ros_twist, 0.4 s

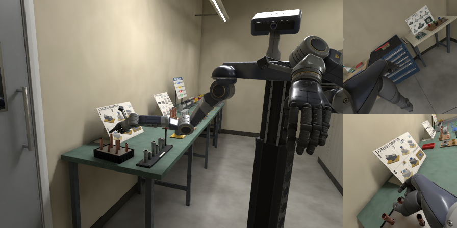R 362 -836 159, 54 -63 -57, -76 -65 0, 17, tips 15 25 124, 15 69 125, 6 44 74, -10 40 66, -21 39 60. L 516 268 416, 13 -4 -99, -89 -45 -9, 96, tips 15 12 123, 21 -106 124, 4 -106 125, -13 -107 122, -28 -104 102. Base. Camera 1027 432 561, -67 -72 -20, -73 68 3

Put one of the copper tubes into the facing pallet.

right_twist: {linear: {x: 0.001, y: -0.005, z: -0.052}, angular: {x: 0.00, y: 0.00, z: 0.00}}
right_gripper: {position: 0.012}
right_thumb: {thumb_x: 0.000, thumb_y: -0.001, thumb_z: 0.001}
right_index: {index_x: 0.000, index_y: -0.001, index_z: 0.001}
right_middle: {middle_x: 0.000, middle_y: 0.000, middle_z: 0.000}
right_ring: {ring_x: 0.000, ring_y: 0.000, ring_z: 0.002}
right_little: {little_x: 0.000, little_y: 0.000, little_z: 0.000}
left_twist: {linear: {x: 0.000, y: 0.000, z: 0.000}, angular: {x: 0.00, y: 0.00, z: 0.00}}
left_gripper: {position: 0.096}
left_thumb: {thumb_x: 0.000, thumb_y: 0.000, thumb_z: 0.000}
left_index: {index_x: 0.000, index_y: 0.000, index_z: 0.000}
left_middle: {middle_x: 0.000, middle_y: 0.000, middle_z: 0.000}
left_ring: {ring_x: 0.000, ring_y: 0.000, ring_z: 0.000}
left_little: {little_x: 0.000, little_y: 0.000, little_z: 0.000}
cmd_vel: {linear: {x: 0.000, y: 0.000}, angular: {z: 0.000}}
